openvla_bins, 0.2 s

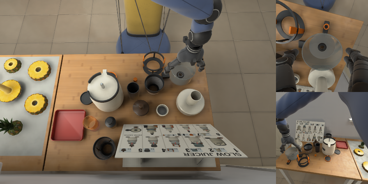R 227 -115 870, 2 35 94, 99 -16 4, 150, tips 0 -87 177, 15 86 178, -15 86 178. Base. Camera 855, -2 -35 -94

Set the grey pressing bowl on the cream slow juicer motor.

128 131 136 128 128 128 253 128 128 128 128 128 128 128 128 128 128 128 128
